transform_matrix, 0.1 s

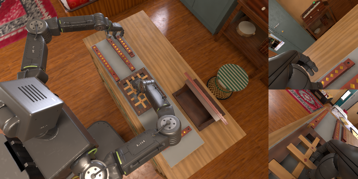R 488 30 36, -2 -10 -100, 13 99 -10, 10, tips 11 28 105, 18 51 103, 3 51 103, -8 34 55, -18 33 50. L 614 340 156, 0 0 -100, -99 14 0, 22, tips 12 -22 105, 19 -57 105, 5 -56 105, -8 -34 55, -17 -33 50. Base. Camera 215 -252 1041, 24 27 -93, 74 -68 -1
right matrix: -0.991 0.131 -0.015 0.488 0.132 0.987 -0.096 0.030 0.002 -0.097 -0.995 0.036; gripper: 0.010; thumb: 0.011 0.028 0.105; index: 0.018 0.051 0.103; middle: 0.003 0.051 0.103; ring: -0.008 0.034 0.055; little: -0.018 0.033 0.050
left matrix: -0.138 -0.990 0.001 0.614 -0.990 0.138 0.002 0.340 -0.002 -0.001 -1.000 0.156; gripper: 0.022; thumb: 0.012 -0.022 0.105; index: 0.019 -0.057 0.105; middle: 0.005 -0.056 0.105; ring: -0.008 -0.034 0.055; little: -0.017 -0.033 0.050
base: 0.000 0.000 0.000

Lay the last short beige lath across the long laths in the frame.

right matrix: -0.991 0.133 -0.013 0.488 0.133 0.986 -0.096 0.029 0.001 -0.097 -0.995 0.031; gripper: 0.000; thumb: 0.013 0.034 0.103; index: 0.017 0.047 0.102; middle: 0.003 0.047 0.102; ring: -0.008 0.034 0.056
left matrix: -0.138 -0.990 0.001 0.615 -0.990 0.138 0.003 0.340 -0.003 -0.001 -1.000 0.156; thumb: 0.012 -0.021 0.104; ring: -0.009 -0.034 0.055; little: -0.018 -0.033 0.049
